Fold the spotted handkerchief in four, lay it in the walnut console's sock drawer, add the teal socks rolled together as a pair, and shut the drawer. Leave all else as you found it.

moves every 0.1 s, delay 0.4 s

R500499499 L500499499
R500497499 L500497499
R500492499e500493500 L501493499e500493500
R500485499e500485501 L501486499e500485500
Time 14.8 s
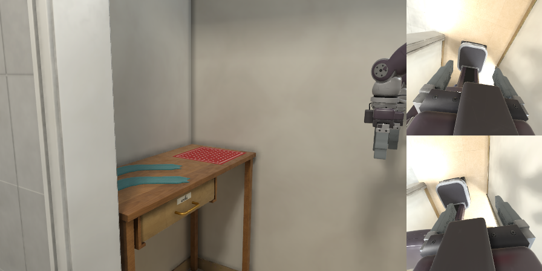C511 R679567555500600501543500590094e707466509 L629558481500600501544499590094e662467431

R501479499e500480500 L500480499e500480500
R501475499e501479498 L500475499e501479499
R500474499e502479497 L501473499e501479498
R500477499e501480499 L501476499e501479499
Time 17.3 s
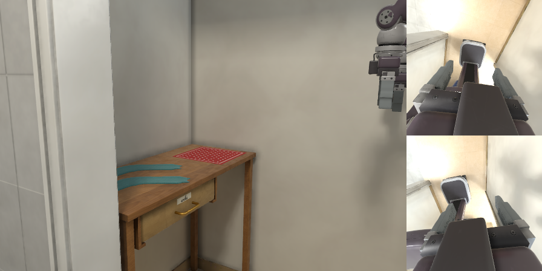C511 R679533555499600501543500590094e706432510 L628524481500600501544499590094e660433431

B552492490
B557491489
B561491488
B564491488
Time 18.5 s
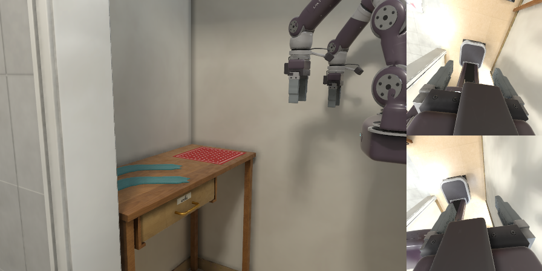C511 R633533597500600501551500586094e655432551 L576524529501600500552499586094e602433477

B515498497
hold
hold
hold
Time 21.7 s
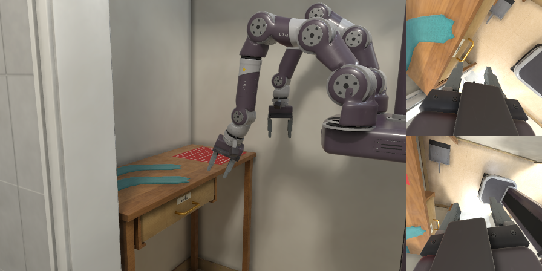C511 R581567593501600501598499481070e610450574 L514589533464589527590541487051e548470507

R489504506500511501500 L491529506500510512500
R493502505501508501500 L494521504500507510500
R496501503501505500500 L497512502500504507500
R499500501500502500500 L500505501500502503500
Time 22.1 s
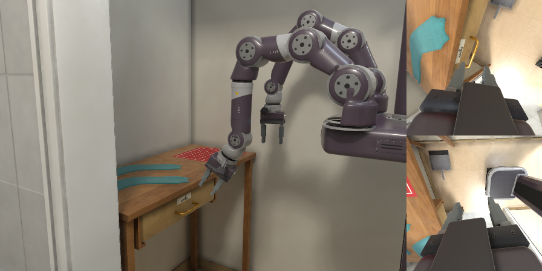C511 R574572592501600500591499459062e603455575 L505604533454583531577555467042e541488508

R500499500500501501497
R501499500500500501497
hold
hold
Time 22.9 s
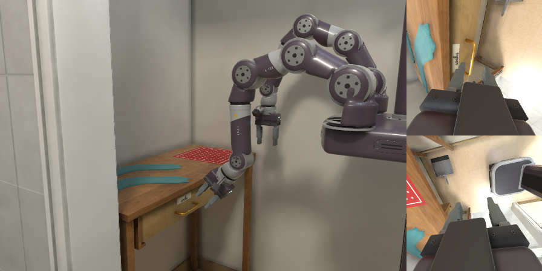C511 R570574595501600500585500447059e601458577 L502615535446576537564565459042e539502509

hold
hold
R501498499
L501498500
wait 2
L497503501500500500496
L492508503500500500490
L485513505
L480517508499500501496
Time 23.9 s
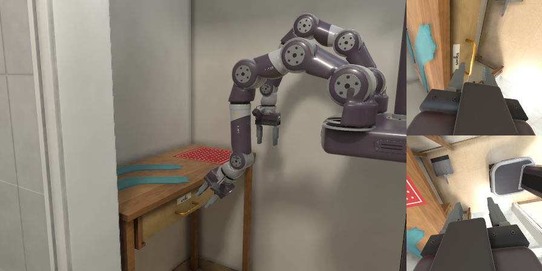C511 R570574595501600500585500447059e601458577 L502614535446576537564565459042e539502509

L480518508
L483516507500499501492
L488513506
L493509504500500500500
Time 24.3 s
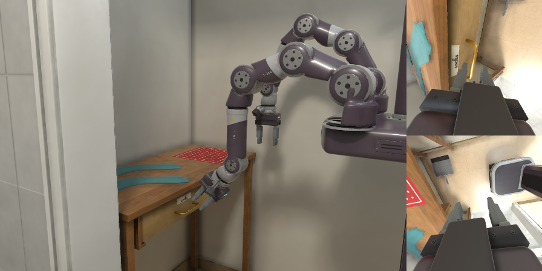C511 R570574595501600500585500447059e601458577 L497619537446576536564565459028e537506509

L497503502
hold
hold
L500499499500500500489
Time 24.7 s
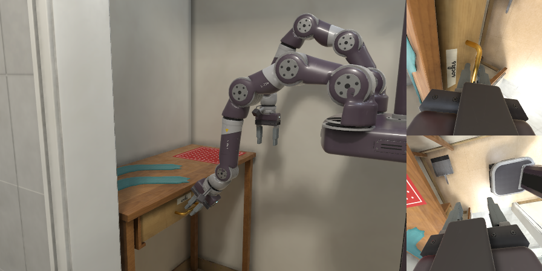C511 R570574595501600500585500447059e601458577 L490627541445576536563565459020e536516509

hold
hold
hold
L501498499500500501495
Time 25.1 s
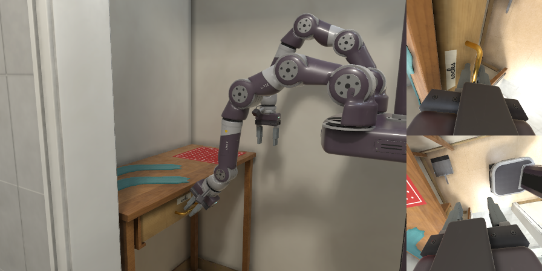C511 R570574595501600500585500447059e601458577 L490627541445576536563565459019e536516509

L504498497499500501495
L512498493498501499495
L522498487497502498500
L530498482497501497500
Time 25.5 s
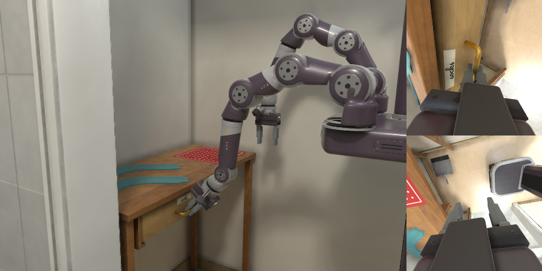C511 R570574595501600500585500447059e601458577 L490628540446576536564565459010e536517509

L535498478495501495500
L540499475494501494500
L542499474494501494500
L543499473494501493500
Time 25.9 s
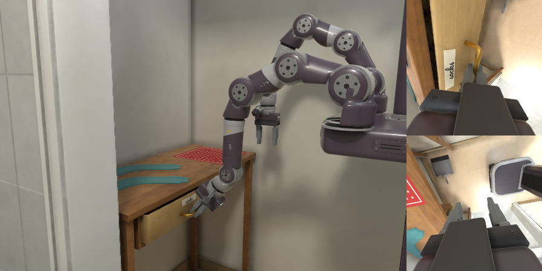C511 R570574595501600500585499447059e601458577 L497628536447577535566563459010e537515509

L544499473494502493500
L543499474494502493500
L539499476494501494500
L534499479494501495500
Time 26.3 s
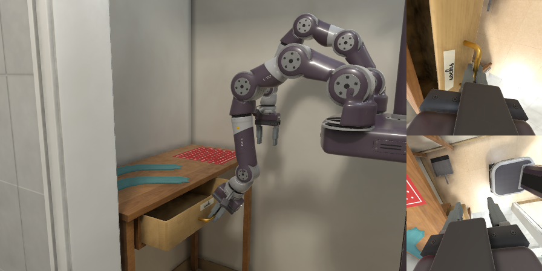C511 R570574595501600500585499447059e601457577 L514628525455584530571555456010e538511508

L528499483495501495500
L520498488496502496510
L512497493496502498500
L508491495497501498510
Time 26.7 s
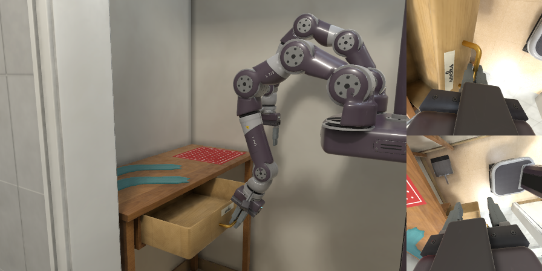C511 R570574595501600500585499447059e601457577 L531628514463590525576545453010e540509507

L508482495498500497500
L507473496497500496503
L505465500496500494500
R501499501 L500461507494500491509
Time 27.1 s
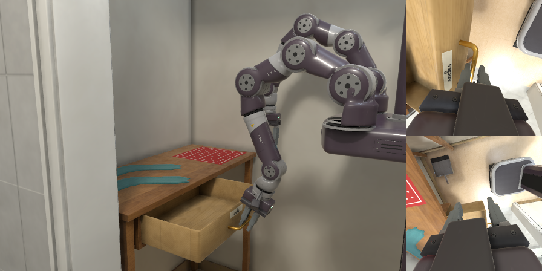C511 R570574595501600500585500447059e601458577 L539627510468592521578538450030e541508507

R500499504 L493461515493500489500
R498500507 L490465519493500489509
R497500508 L490472518494500491500
R498500508 L491478516494500492500
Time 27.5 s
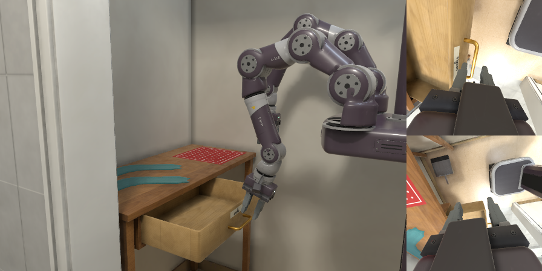C511 R570574595501600500585500447059e601458577 L541612510477596515581528448042e543488508

R499500509 L491479516495500493505
R497499512 L492477523496500493500
R496500516 L492475533495500494500
R495501519 L493477542496500496500
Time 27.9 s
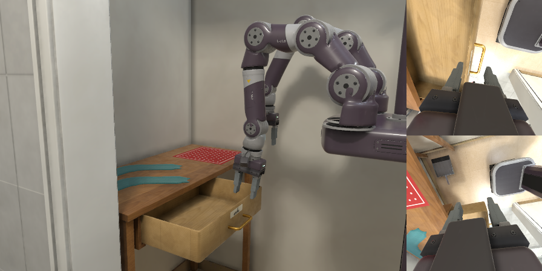C511 R569574598501600500585499447059e601459578 L537600517490599507583513446051e547475508

R495500520 L496481548
R495500519 L499484550
R495500518500500500497 L499484550500500500500
R495500519 L499484550
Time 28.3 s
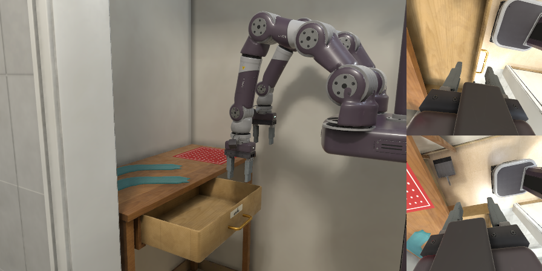C511 R567575604501600500585499447059e600461581 L534590529499600500584501446056e551468511

R495501519 L499485550
R495501518 L499486549
R495500517 L499487546
R496500513 L499489536
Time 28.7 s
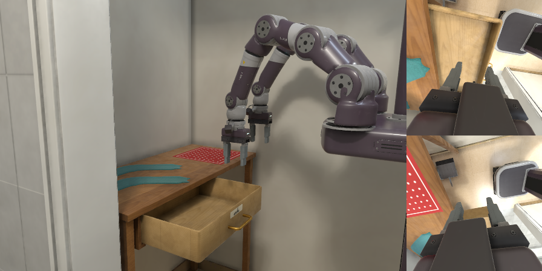C511 R565575613501600499585499447056e600464586 L533583551500600498584499446056e557468520

R497499508 L499492524
R498498504 L500495512
R500499500 L500498503
hold
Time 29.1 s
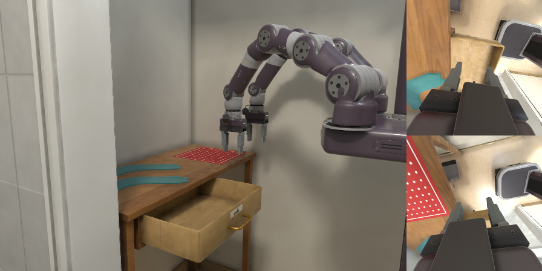C511 R562576622501600499585499447056e599468591 L533577573501600498584498446056e560474528

hold
hold
hold
hold
R500498498 L500499497
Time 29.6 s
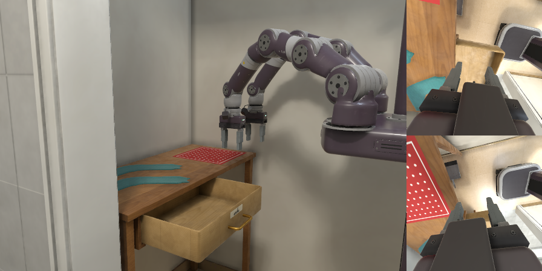C511 R562576624501600500585499447056e599470592 L533576578501600499584499446056e561477530

hold
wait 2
B501499500
B507496500
B516490500
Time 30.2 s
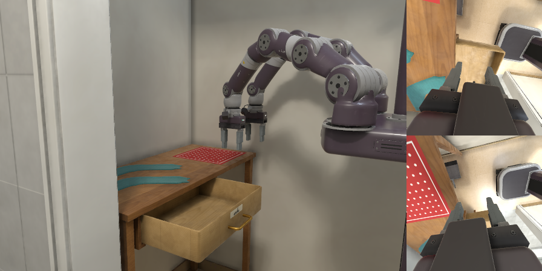C511 R561575623501600500585499447056e599470592 L533576577501600499584499446056e561476530

R499501501 B526484500
R499502502500500500500 B534478501
B542473501
B548469501
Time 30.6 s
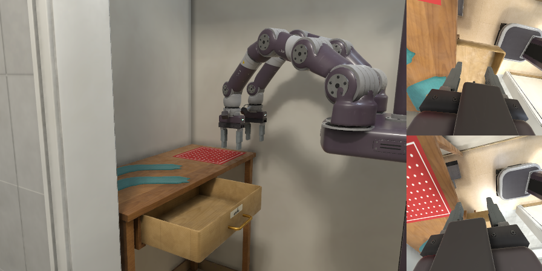C511 R561575625501600500585500447056e598470593 L532575579501600499584499446056e560477531

B551467500
R501499500 B553466500
B554466501
B552467501
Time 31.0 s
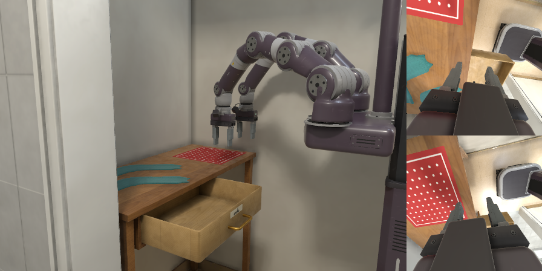C511 R552575643501600500585500447056e590470608 L523576597501600499584499446056e553477547

B548469501
B543472501
B536477500
B528483500
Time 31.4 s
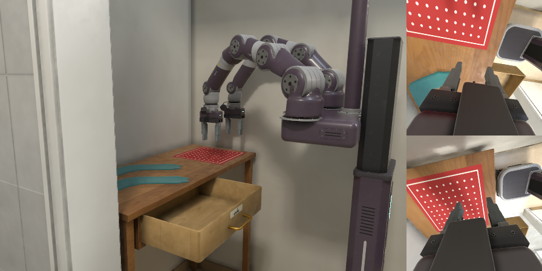C511 R540576668501600500585499447056e579470634 L511576622501600499584499446056e541477572

B518489500
B508495500
hold
hold
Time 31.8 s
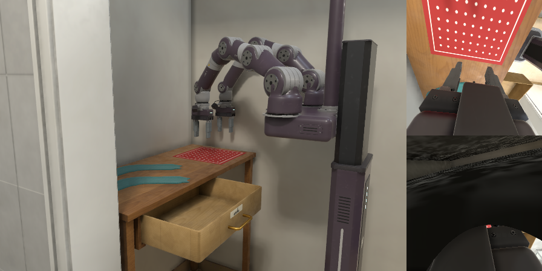C511 R530576689501600500585499447056e567469657 L501576643501600499584499446056e530476595

hold
hold
hold
hold
